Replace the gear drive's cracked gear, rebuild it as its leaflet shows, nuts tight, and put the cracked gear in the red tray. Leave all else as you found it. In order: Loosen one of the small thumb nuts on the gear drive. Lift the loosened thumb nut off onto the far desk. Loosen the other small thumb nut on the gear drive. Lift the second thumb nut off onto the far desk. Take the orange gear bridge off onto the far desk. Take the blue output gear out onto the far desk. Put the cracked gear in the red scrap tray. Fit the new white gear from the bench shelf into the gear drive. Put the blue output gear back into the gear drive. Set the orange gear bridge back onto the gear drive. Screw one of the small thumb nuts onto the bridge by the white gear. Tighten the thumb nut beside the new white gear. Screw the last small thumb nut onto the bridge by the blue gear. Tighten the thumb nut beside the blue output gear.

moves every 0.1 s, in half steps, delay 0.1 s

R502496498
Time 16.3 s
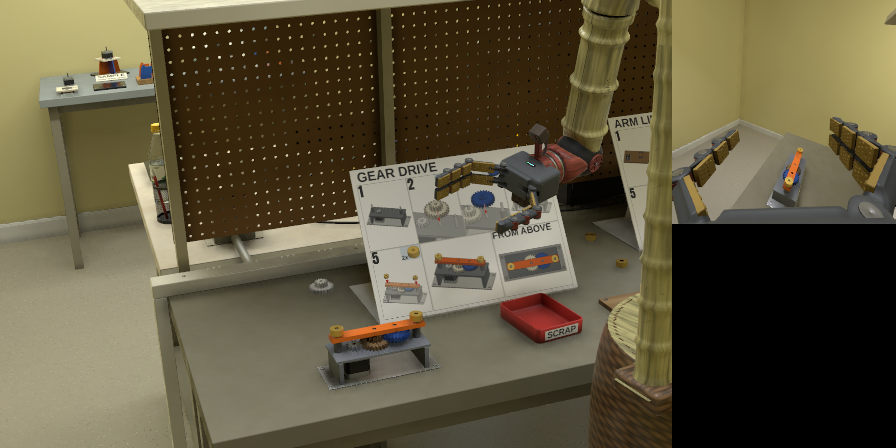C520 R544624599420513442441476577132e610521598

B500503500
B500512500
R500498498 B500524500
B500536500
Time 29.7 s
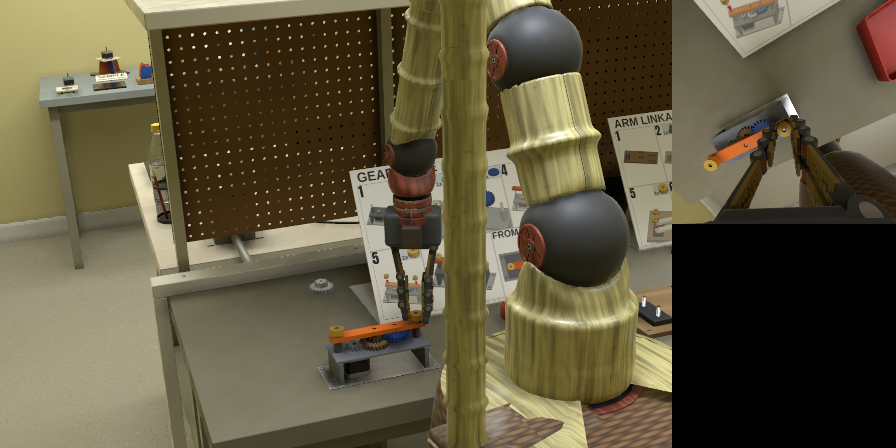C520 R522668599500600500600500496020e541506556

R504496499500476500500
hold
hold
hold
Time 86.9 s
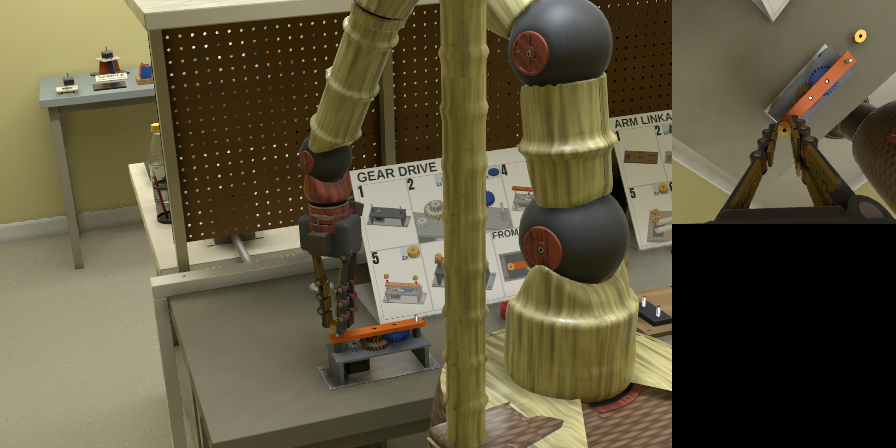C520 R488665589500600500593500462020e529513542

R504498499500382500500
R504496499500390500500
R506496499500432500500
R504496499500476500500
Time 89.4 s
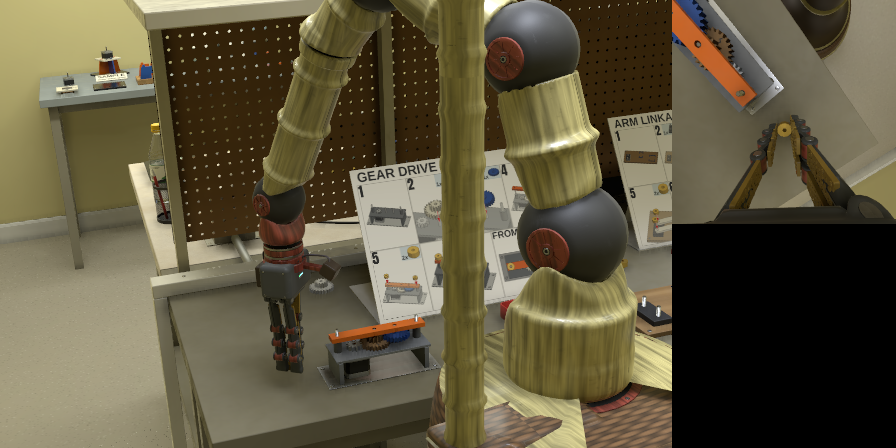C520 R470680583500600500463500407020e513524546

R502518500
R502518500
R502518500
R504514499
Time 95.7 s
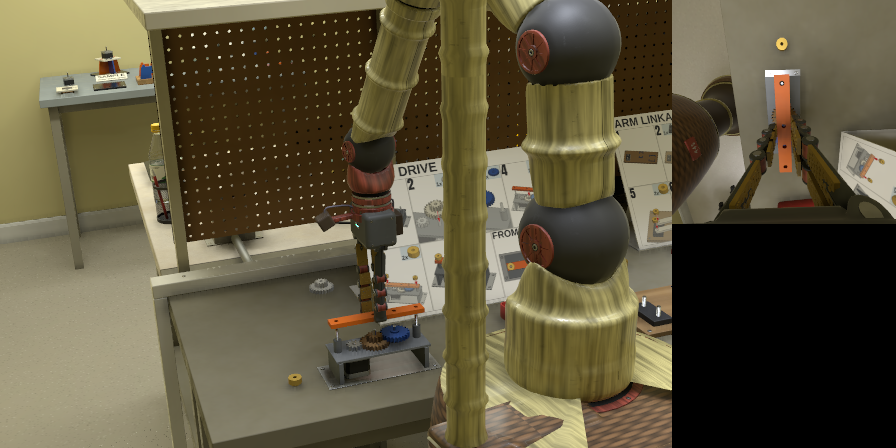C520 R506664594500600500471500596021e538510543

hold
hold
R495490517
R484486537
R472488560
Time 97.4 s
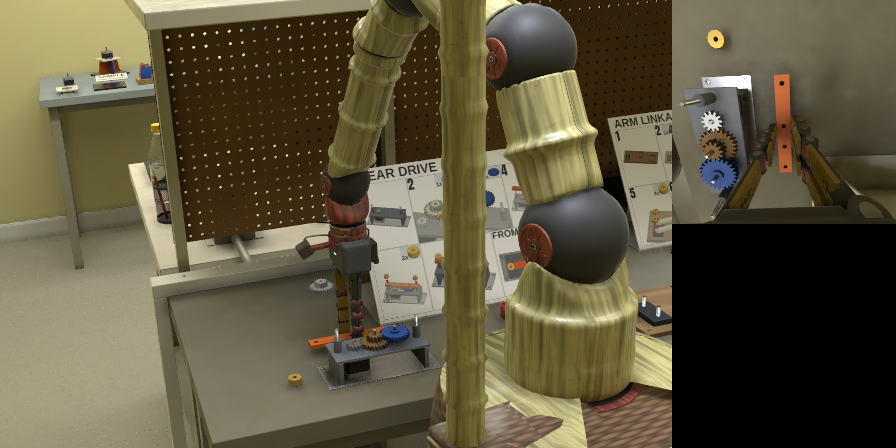C520 R495685615500600500471500596021e526529565

R504516497
R502506500
hold
hold
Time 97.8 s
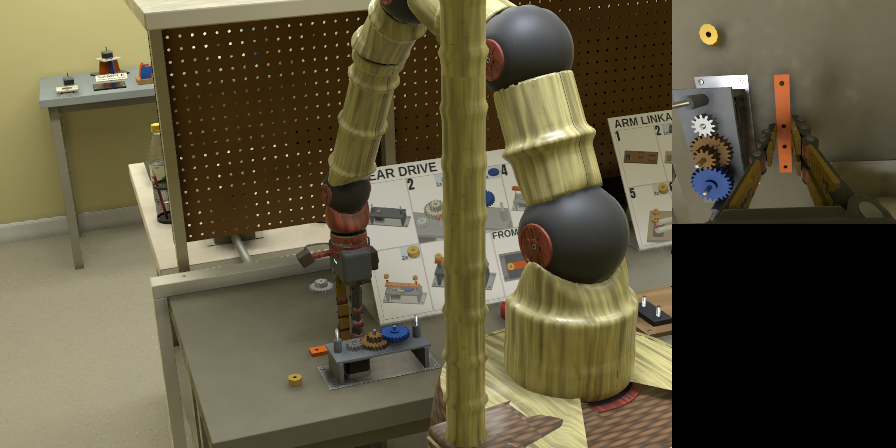C520 R495688615500600500471500596021e525531567

R502500500500500500515
hold
R504498497
R504498497
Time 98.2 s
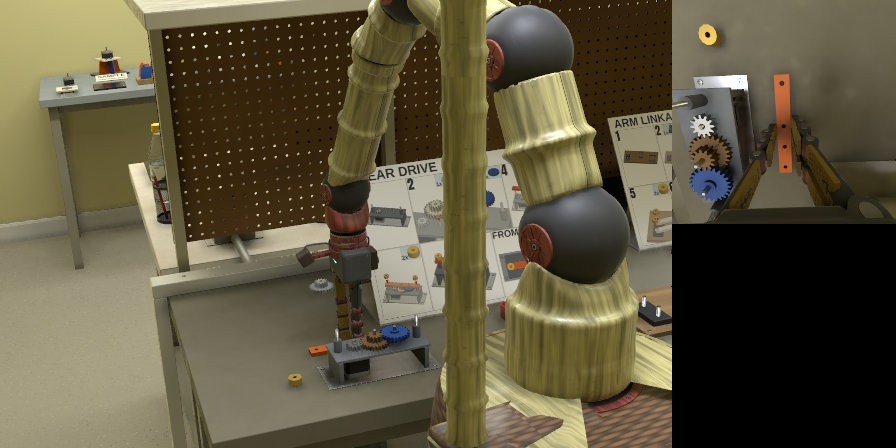C520 R495688615500600500471500596023e525531567

hold
hold
hold
hold
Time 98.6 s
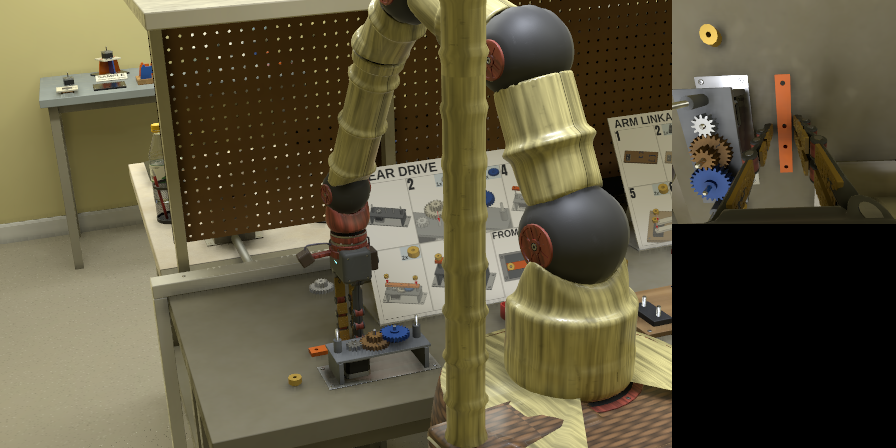C520 R495688615500600500471500596036e525531567

R502476500500500500527
R502450500
R502422500
R505408495
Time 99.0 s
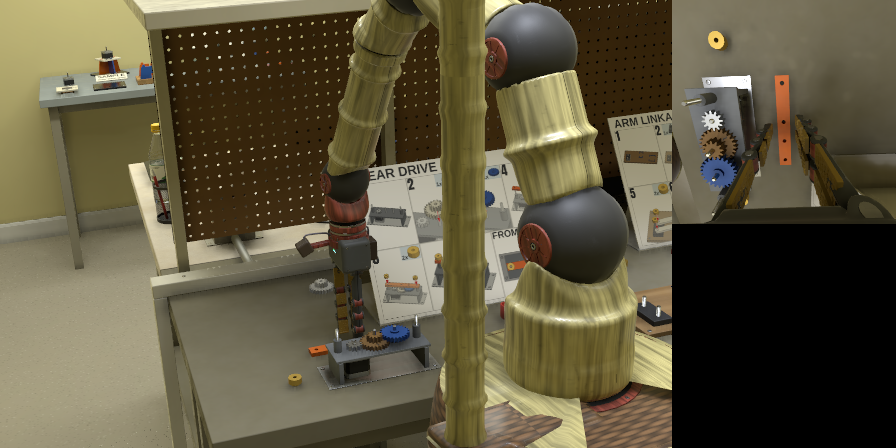C520 R495681615500600500471500596036e526528565

R519408480
R536418463
R555450444
R566478434
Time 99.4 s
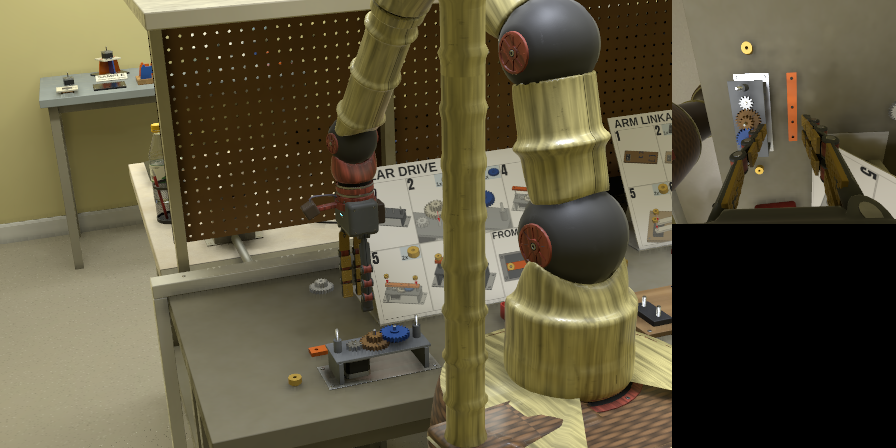C520 R500663609500600501471499596062e534515553

R562496436
R546500451
R529510469
R516514485
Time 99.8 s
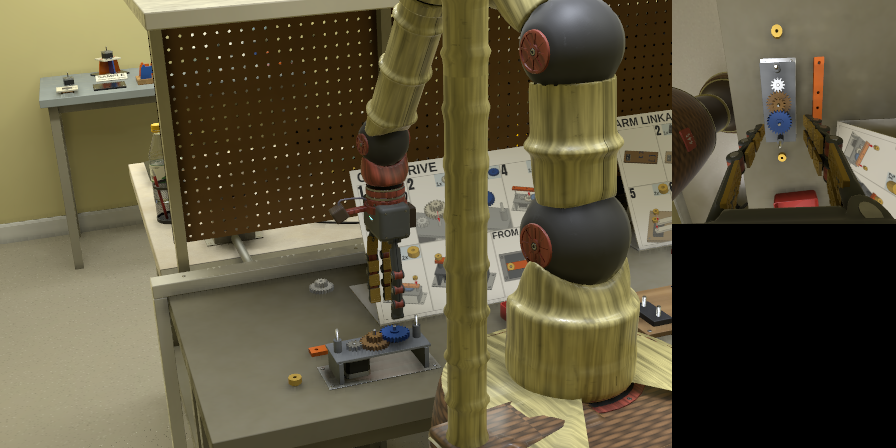C520 R512663597500600500471500596063e541509544

R507510495
hold
hold
hold
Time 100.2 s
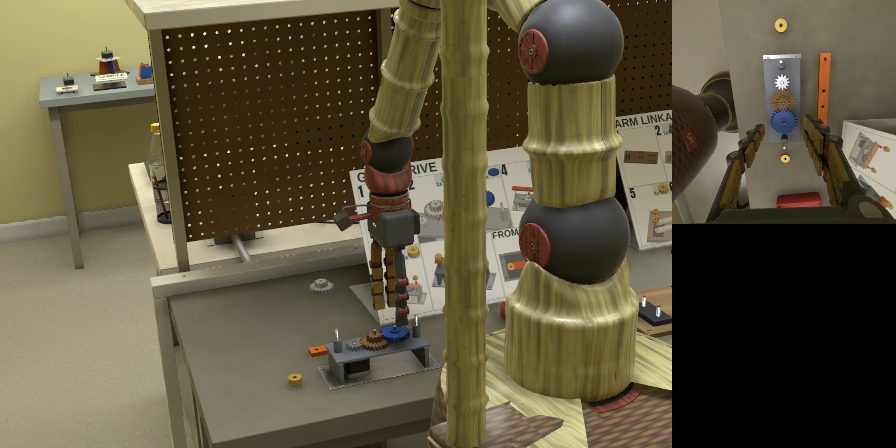C520 R513665596500600500471500596063e541510545

hold
hold
hold
R504516499500486500500
R504534499500476500500
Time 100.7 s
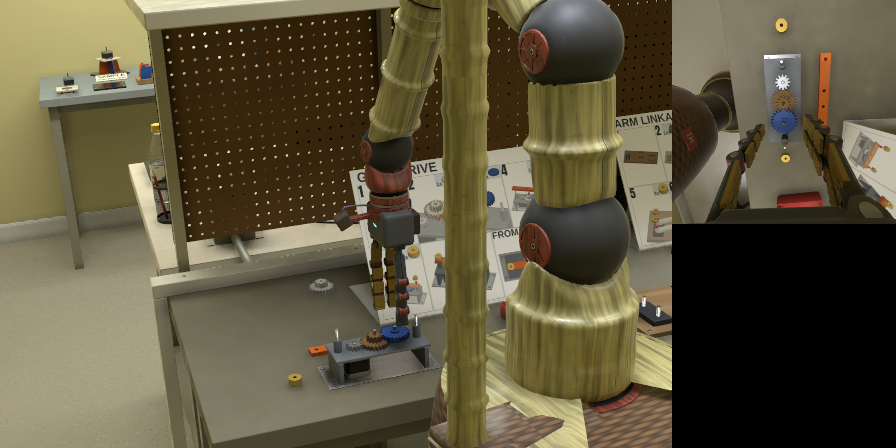C520 R513665596500600500471500596063e541510545

R502540500500482500500
R502532500500492502479
R504518497
R504504497
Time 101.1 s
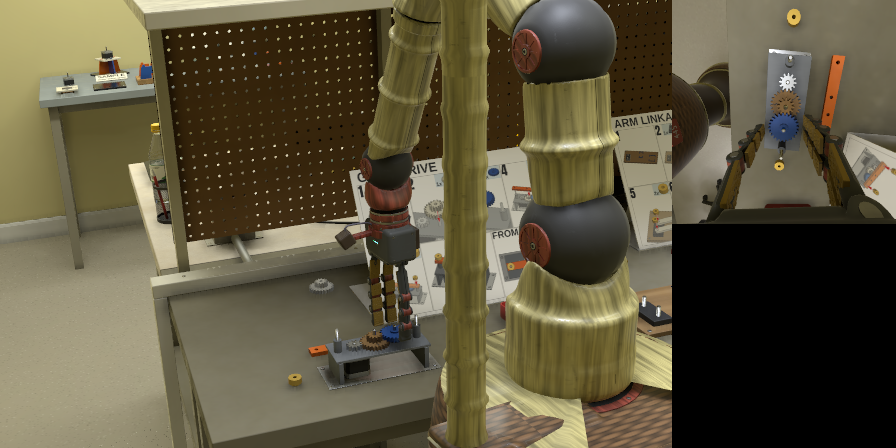C520 R513673596500600499459501591063e538515550

hold
hold
R502498500
hold
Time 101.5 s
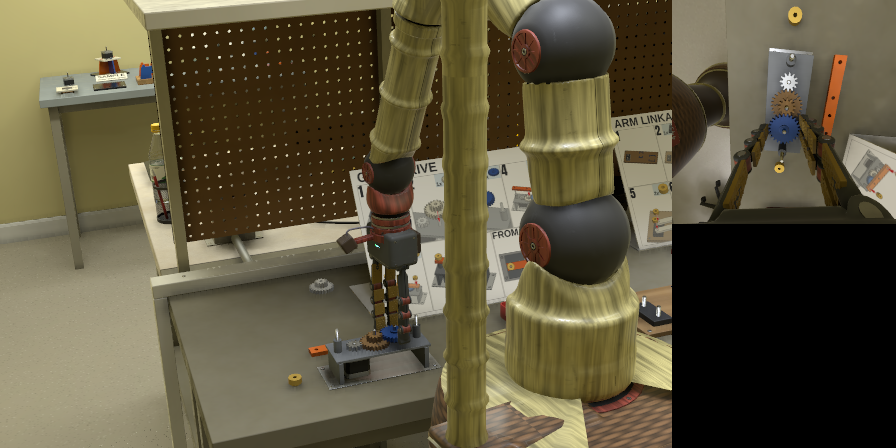C520 R513674596500600500459500591050e538515551

hold
R502490500500500500490
R502482500
R502472498
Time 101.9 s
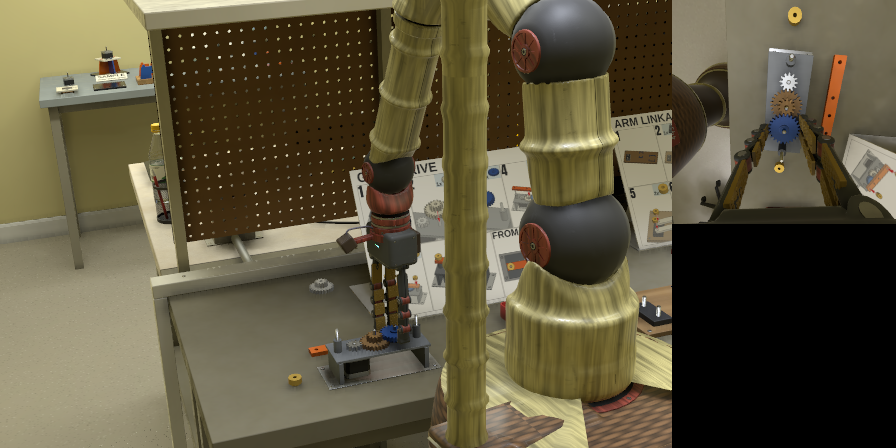C520 R513674596500600500459500591049e538515550

R502466498
R502464500
R502466500
R502478500
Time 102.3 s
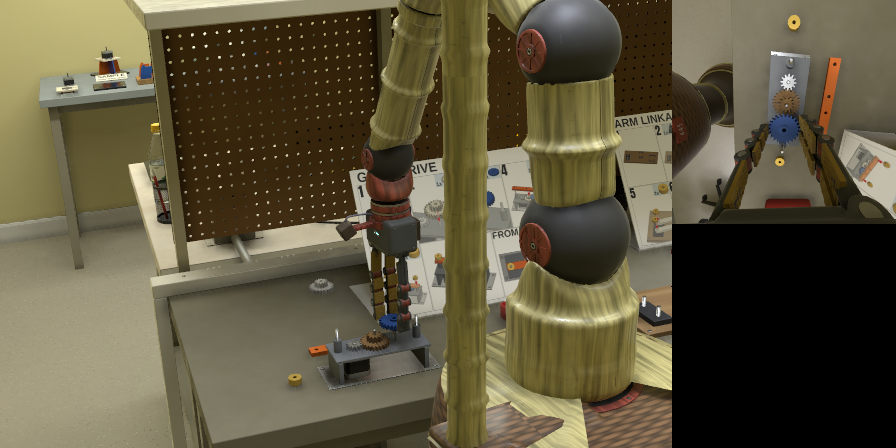C520 R513668596500600500459500591049e540511546

hold
hold
hold
R507478507
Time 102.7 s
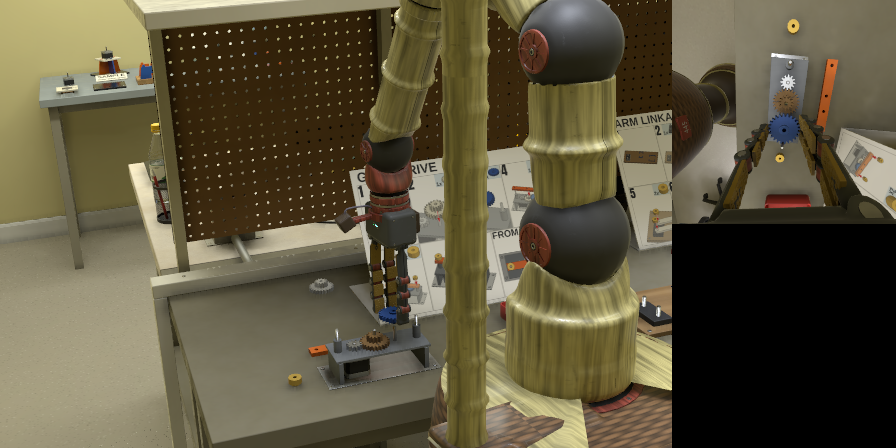C520 R513665596500600500459500591049e541510545

R515462518
R530470542
R542488566
R549500583
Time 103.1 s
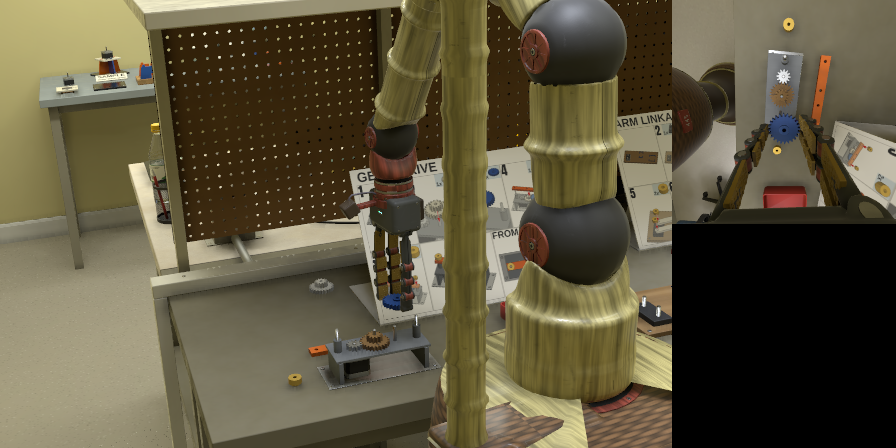C520 R516660601500600500459500591049e544508544

R551508582
R542534564
R530558542
R518568519
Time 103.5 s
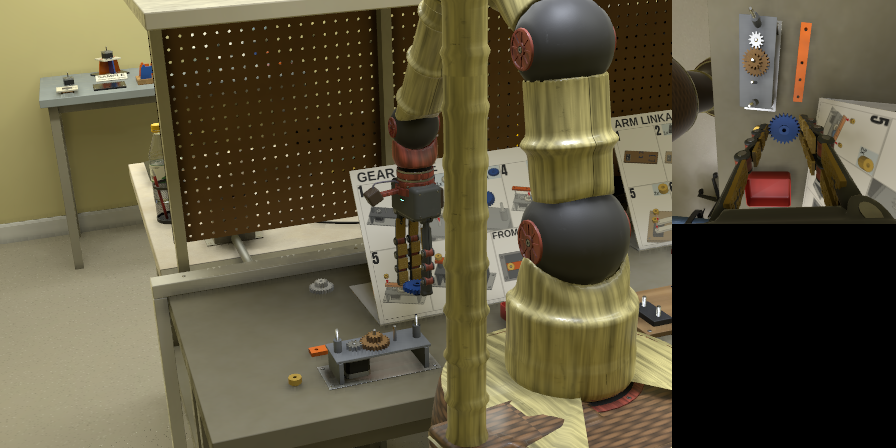C520 R526664618499600498459501591049e547514556

R505564505
R501550496
R501532496
R500520498
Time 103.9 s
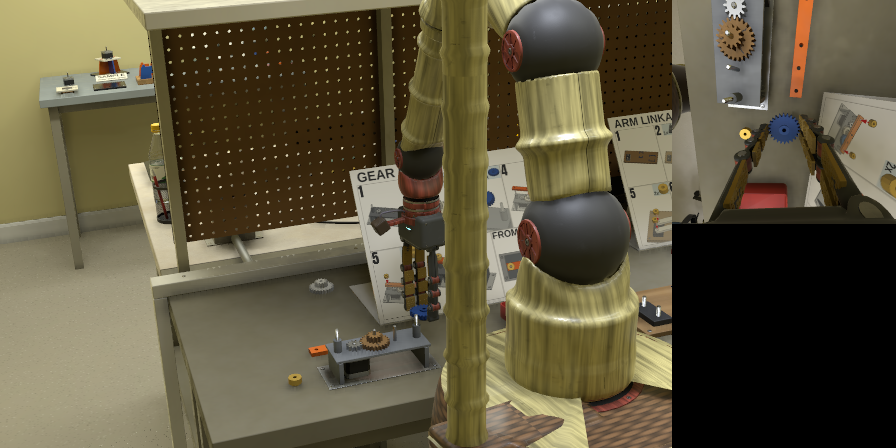C520 R528678620500600499459501591049e545522565

R502518498
R502520498
R502518498
R500516498
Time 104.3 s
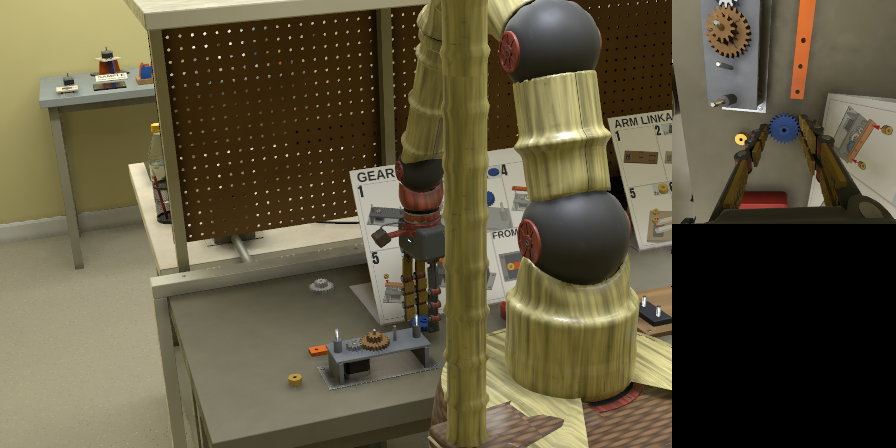C520 R528683620500600499459501591049e544525568

R500514498
R502508498
hold
hold
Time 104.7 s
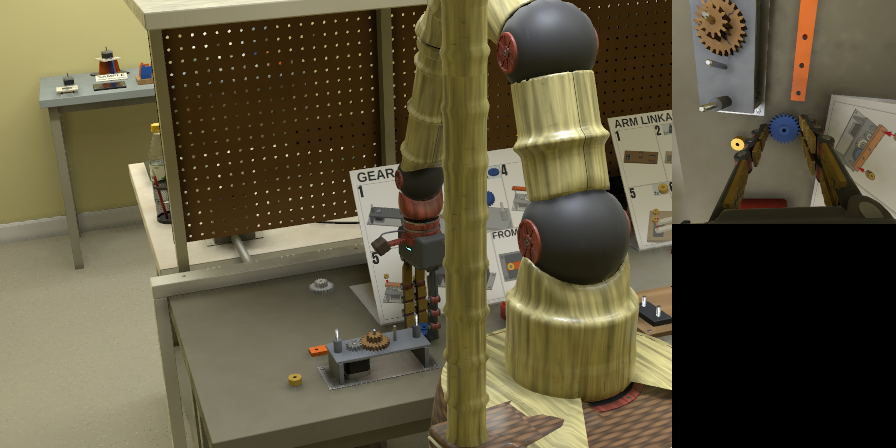C520 R528686620500600500459500591049e544527570

R502500500500500500514
R502498500
hold
hold
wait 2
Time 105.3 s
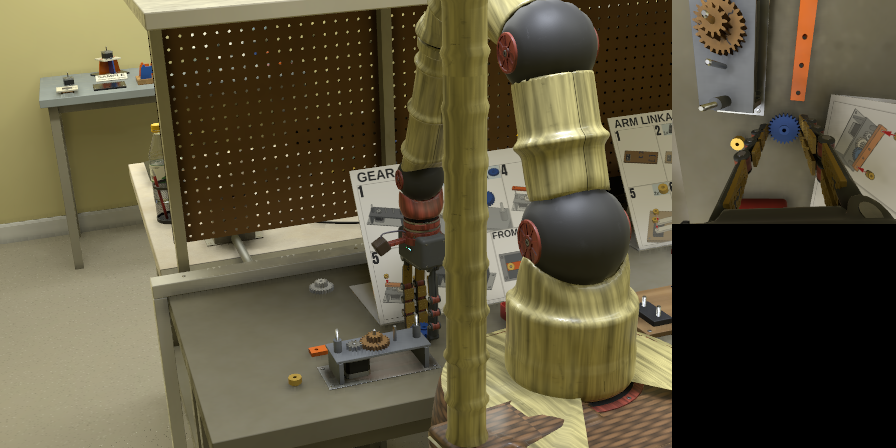C520 R528686621500600500459500591052e544527570

hold
R502496498
hold
hold
R502476498
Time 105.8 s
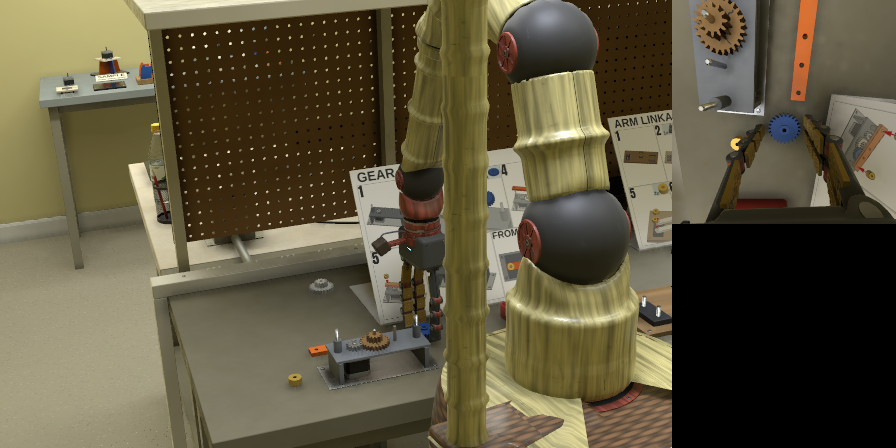C520 R528686620500600500459500591063e544527570

R502452500500502500500
R502430500500504500500
R499420496500506500500
R484418480500506500500
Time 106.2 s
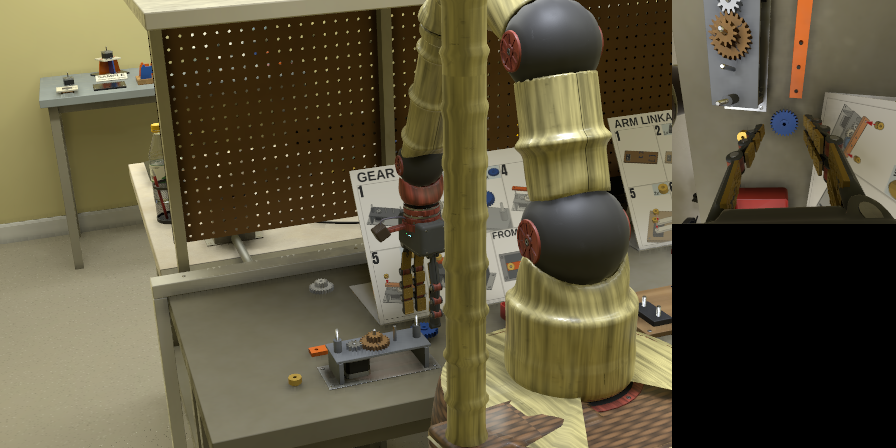C520 R528677620500600500461500592063e545522565

R467426461500508500500
R449452442500508500500
R439480428498508500500
R436496422498506498500
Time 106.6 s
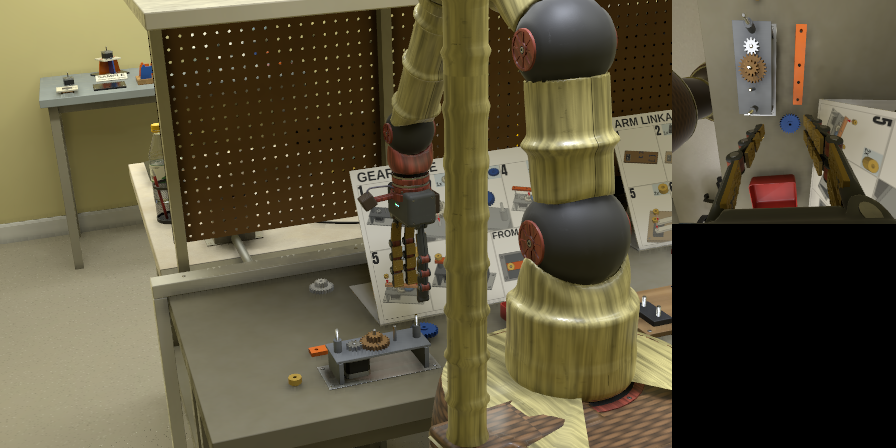C520 R521663613500600501466499594063e545512552

R439500428498506500500
R449500440
R463502452498504502500
R479508471
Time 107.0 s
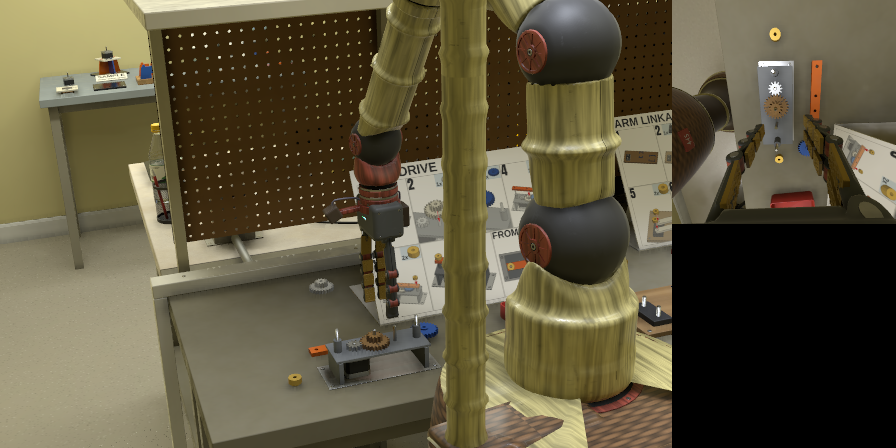C520 R508663598501600501470500595063e539510544

R491514485
R497510494
hold
hold
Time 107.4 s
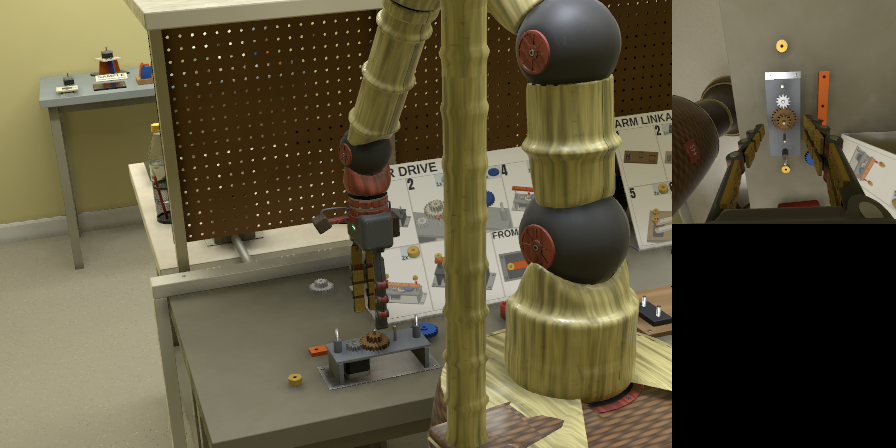C520 R504665594500600500471500596063e537511544

hold
hold
hold
hold
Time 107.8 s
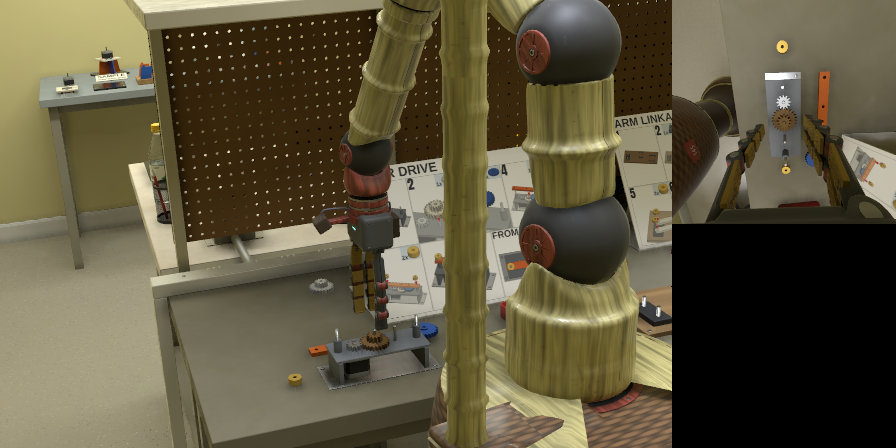C520 R504665593500600500471500596063e537511544

R502516500500490500500
R504532499500482500500
R504536499500482500500
R502530500500488500500
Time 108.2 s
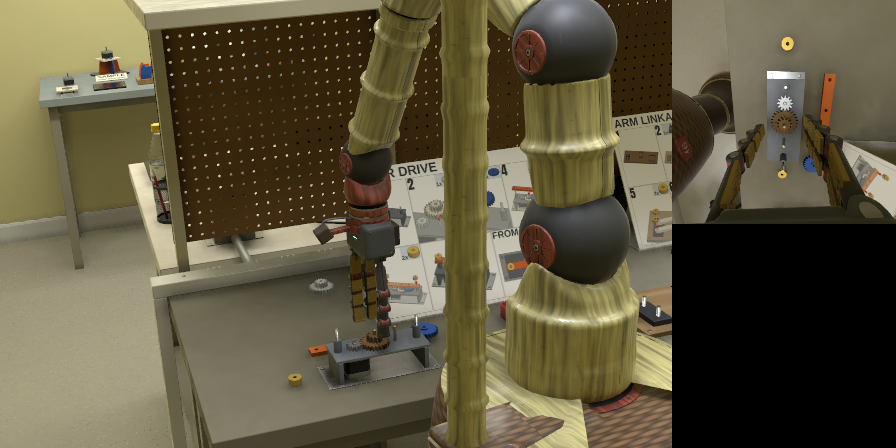C520 R504670594500600500463500593063e535513546

R502526498
R504522497502500502479
R504514497
R502504500500500500500
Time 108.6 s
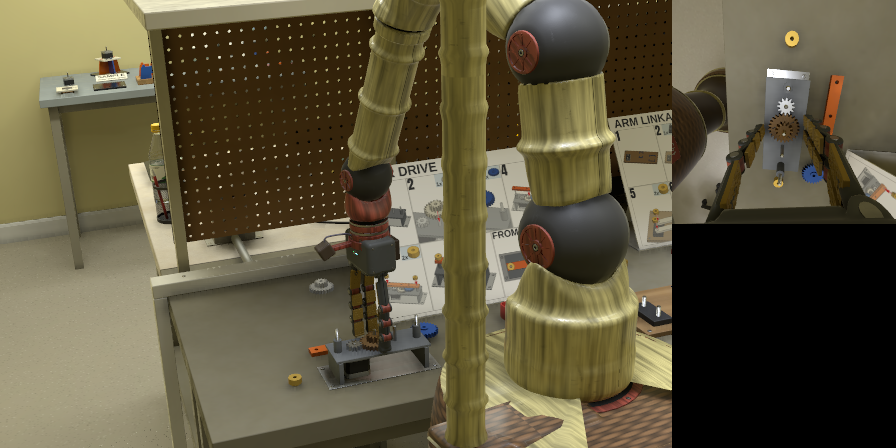C520 R504676593500600500460500592063e533516550

hold
hold
hold
R504490499
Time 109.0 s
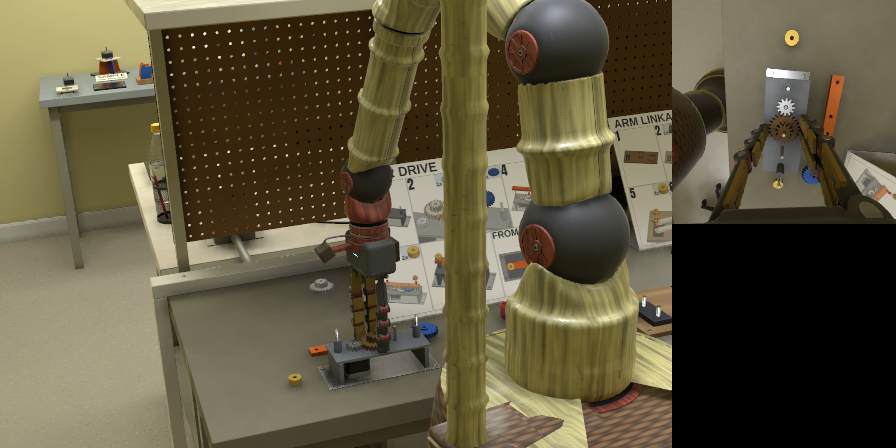C520 R504677594500600500460500592050e533517551

R504482499
R502472500500500500490
R502466500
R502464500
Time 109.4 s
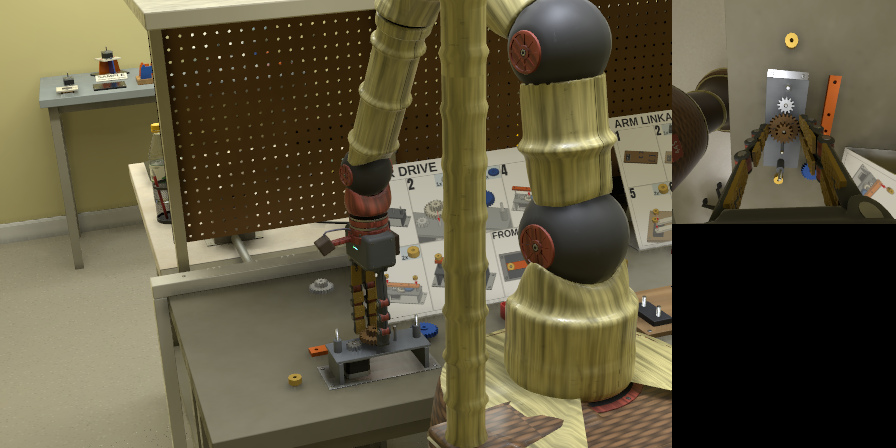C520 R504673594500600500460500592049e534515549

R502466500
R502478500
hold
hold
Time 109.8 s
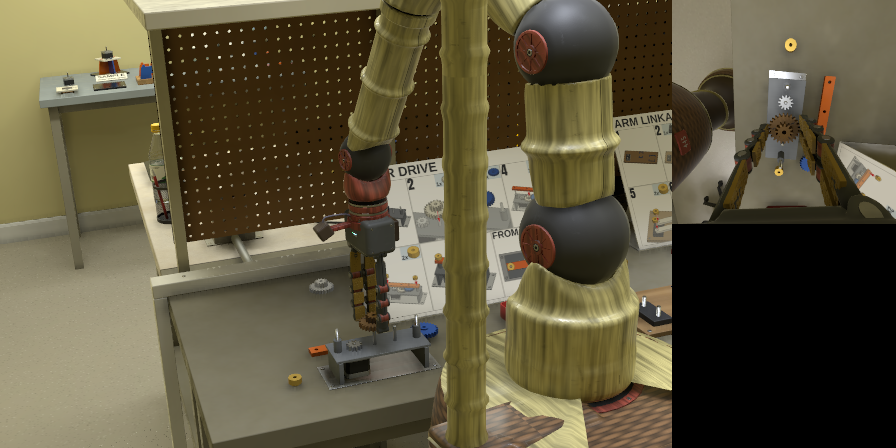C520 R504667594500600500460500592049e536512545

hold
hold
hold
R513478502
R526462510
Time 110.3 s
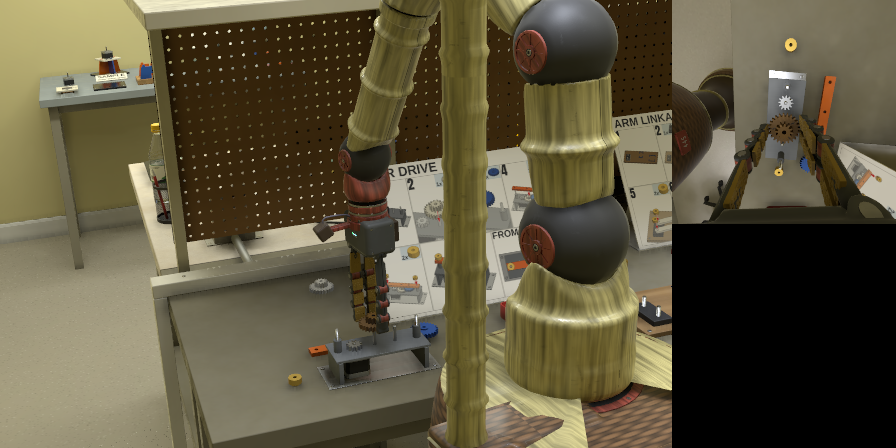C520 R504668594500600500460500592049e536512545

R554468521
R581486533
R594496540500500500500
R599498542
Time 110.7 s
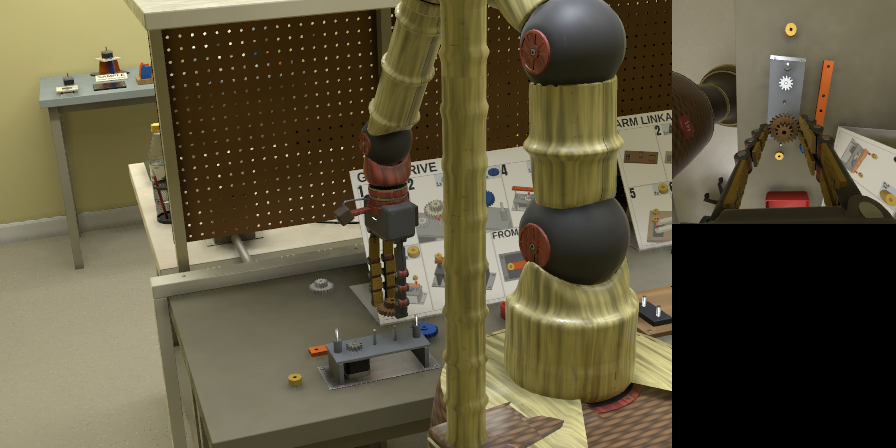C520 R515662598500600500460500592049e543509544

R598498540
R598496540
R600496539
R600498539
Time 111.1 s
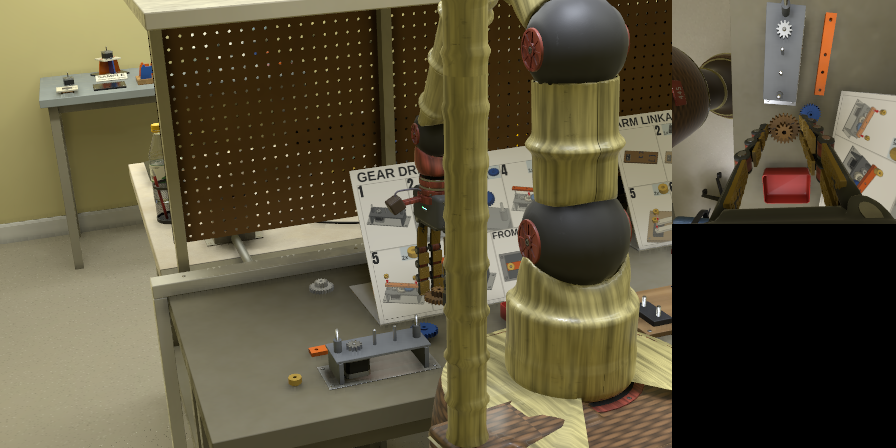C520 R536662607499600499460500592049e552509548

R598498540
R599498542
R599498542
R598500540
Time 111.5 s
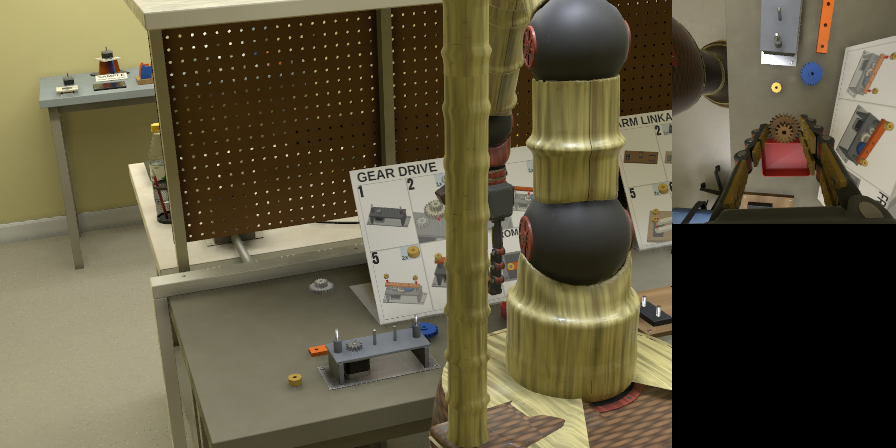C520 R557662616499600500460500592049e562511553

R596508538
R587520535
R557542525
R526558510
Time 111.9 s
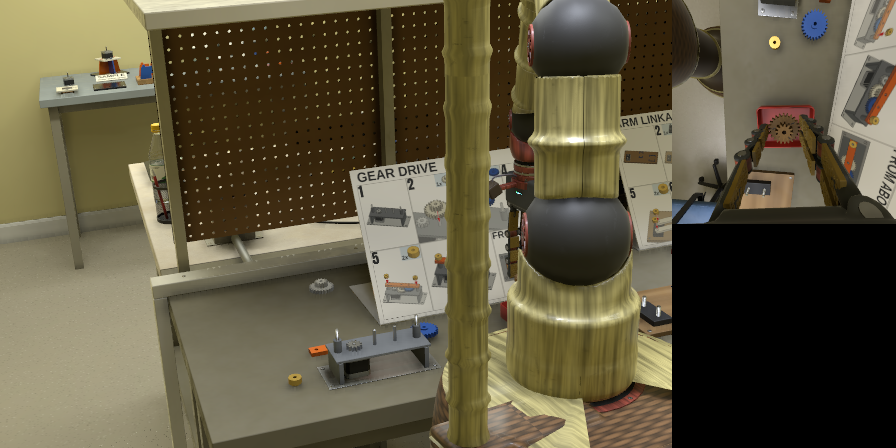C520 R578665625499600499460500592049e571515560

R504554499502500500500
R498536498502500500500
R500516498
hold
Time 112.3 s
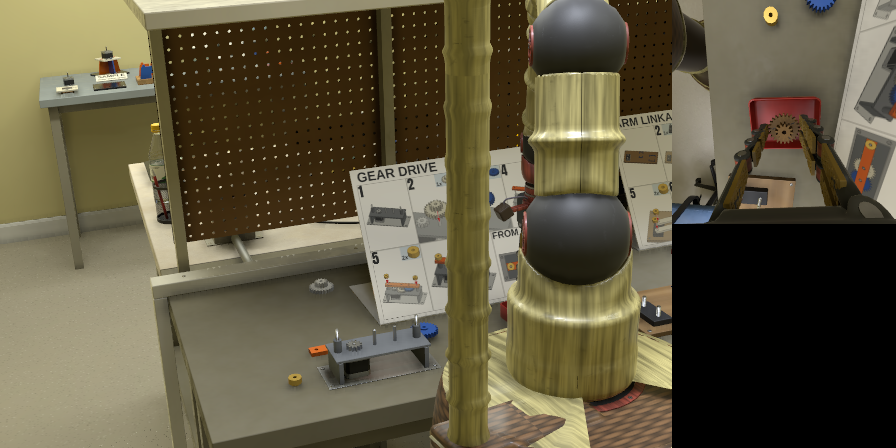C520 R582676626500600499460500592049e574521567

hold
hold
R497498496
hold
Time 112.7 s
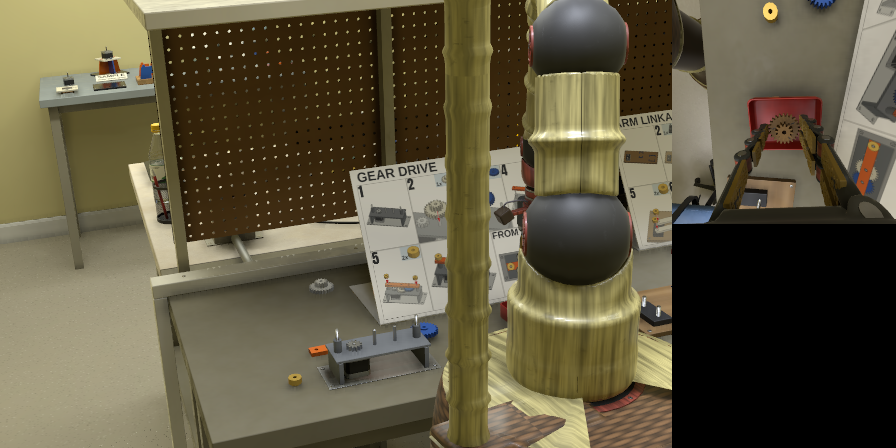C520 R582677626500600500460500592049e574522568

R497498496
R495496497
R495496497
R497496496
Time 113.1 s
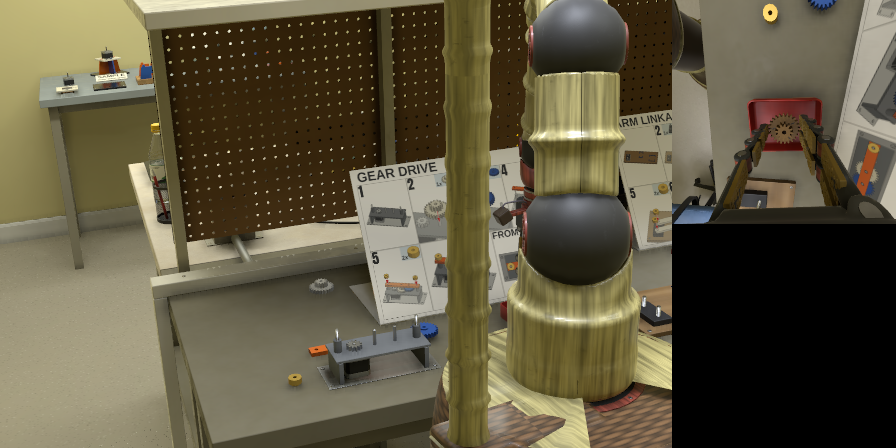C520 R581677626500600500460500592049e574522568

hold
hold
R504516501
R509534505
R508540501
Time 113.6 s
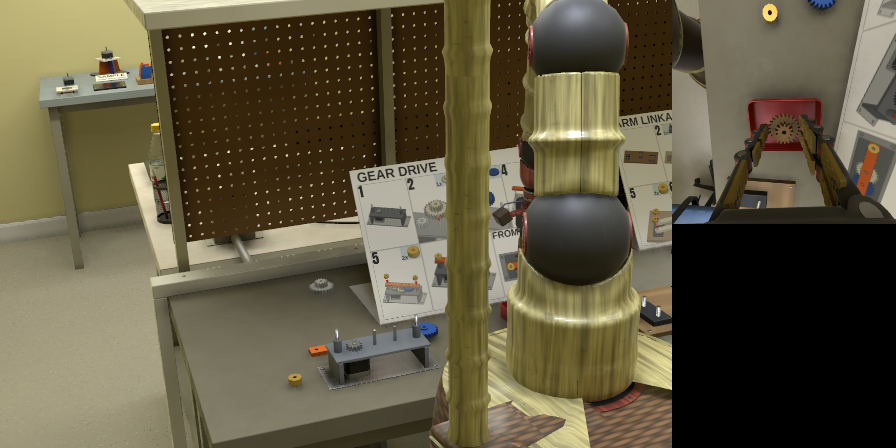C520 R581678626500600500460500592049e574523569

R502532500
R499524496
R499514496
R500506498
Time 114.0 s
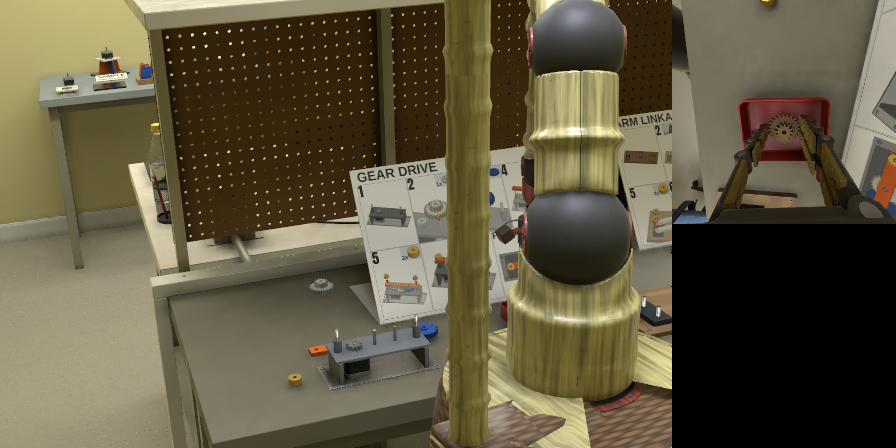C520 R582686627500600499460501592049e575528573

hold
hold
R500500498500500500512
R500498498
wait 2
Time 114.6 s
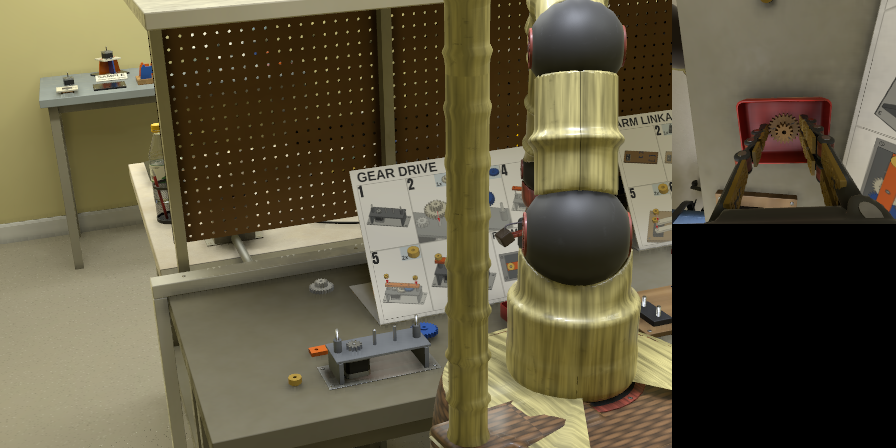C520 R582687627500600500460500592049e575529574

R499498496
hold
hold
hold
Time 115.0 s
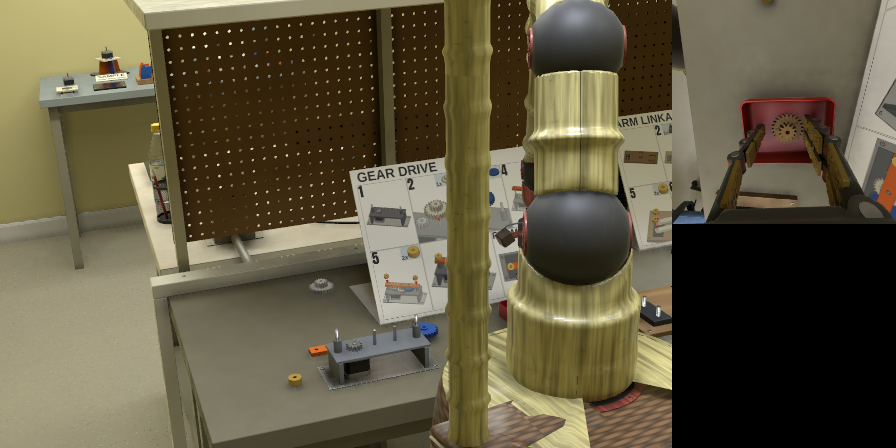C520 R583687627500600500460500592061e575529574

hold
hold
R500496498
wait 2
R500496498
R500484498
R500464498
R500446498
R500434498
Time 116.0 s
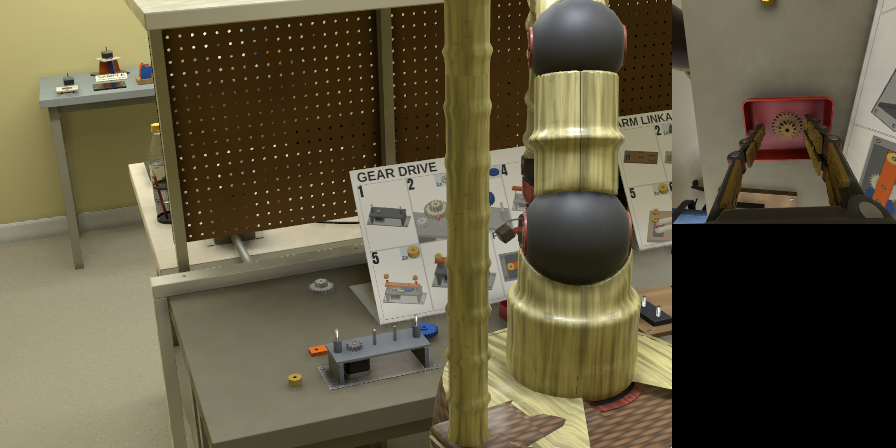C520 R583684627500600500460500592061e575527572

R485430497503496504500
R458428491508490511500
R427436486515484516500
R400456483522480523500
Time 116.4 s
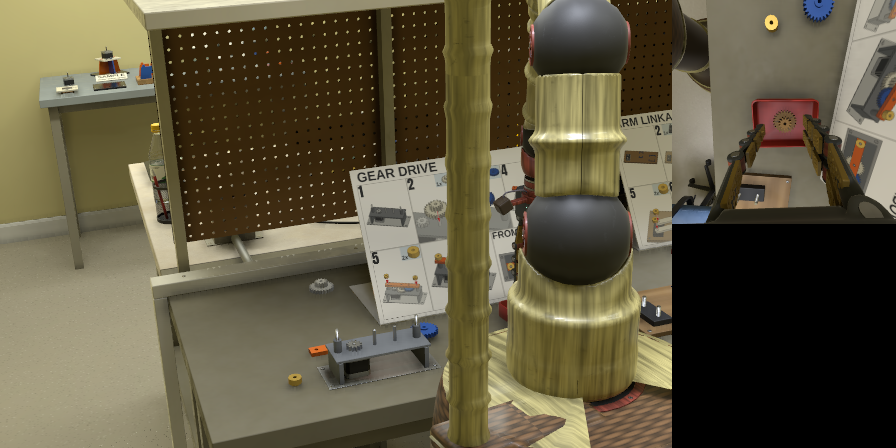C520 R579670626497600503457496590061e573517562

R385474480525476526500e476482454
R382480478525472526500e476490455
R381482480527472526500
R379484481527472528500
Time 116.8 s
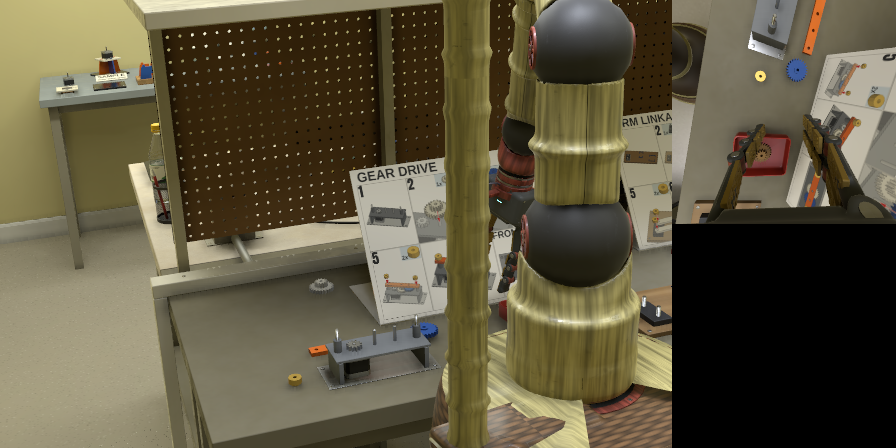C520 R555663622479596518444473579061e567511550

R379484483527470528500
R381488482525468526500
R380492487527468526500
R379494491528466523500
